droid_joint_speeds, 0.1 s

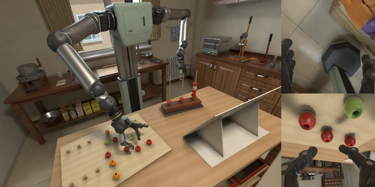R joints 74 57 -121 82 -11 -2 -1, 609 -372 909, 49 24 -84, -43 90 0, 41, tips 0 -30 145, 23 103 129, 0 29 147, -23 102 130. L joints 55 93 -125 122 -12 -30 -146, 207 440 886, 17 2 -99, 49 -87 7, 126, tips 0 76 145, 23 -74 147, 0 -74 147, -23 -74 147. Torso joints 929. Base. Camera 1011 -546 1431, -75 44 -50, 55 83 -9

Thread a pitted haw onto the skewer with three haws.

[-0.28, -0.24, 0.05, -0.38, 0.18, 0.10, 0.01, 0.71, 0.000, 0.029, -0.001, 0.000, 0.000, 0.000, 0.000, -0.037, 0.001, 0.000, 0.000, 0.000, -0.01, 0.00, -0.01, 0.01, 0.02, 0.00, -0.01, 0.00, 0.000, 0.000, 0.000, 0.000, 0.000, 0.000, 0.000, 0.000, 0.000, 0.000, 0.000, 0.000, 0.001, 0.000, 0.000, 0.00]
